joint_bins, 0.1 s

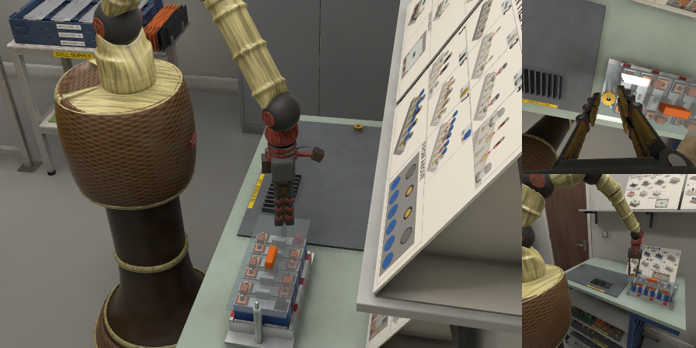R joints 37 29 32 79 0 39 131, 526 -377 148, -1 0 -100, 19 -98 0, 34. Torso joints 407. Base. Camera 707 -1544 1136, -16 79 -59, 99 16 -4

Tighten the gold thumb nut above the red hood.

128 128 128 128 128 128 88 66 128 128 128 128
